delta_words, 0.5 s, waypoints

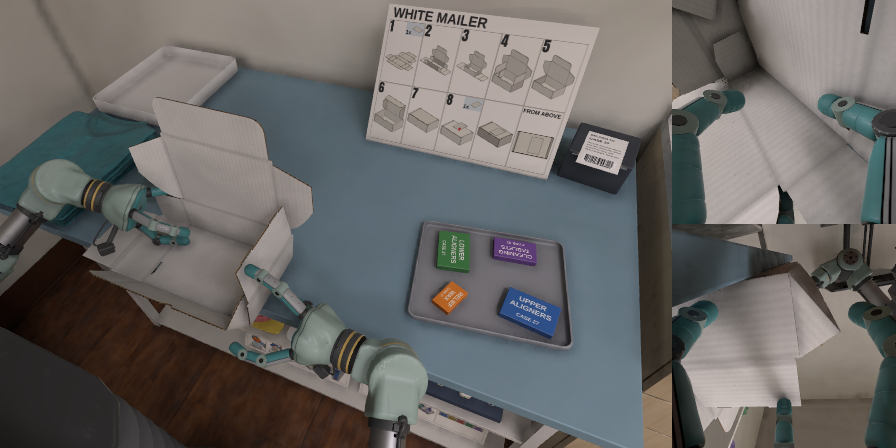R -157 588 337, -87 5 49, -40 -64 -66, 133, tips 0 -71 147, 61 35 147, -71 42 144. L -326 601 529, 90 43 -11, -44 89 -12, 76, tips 0 42 145, 41 -24 147, -41 -24 147. Base. Camera 1511, -4 76 65, 100 6 0

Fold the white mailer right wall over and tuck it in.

R left 21 away 12 cw 7 tipleft 2 close 10t500501500i500500500m512493503 L right 1 down 14 tipaway 1 tipleft 1 open 27t500542496i500500500m503499500 B500500500
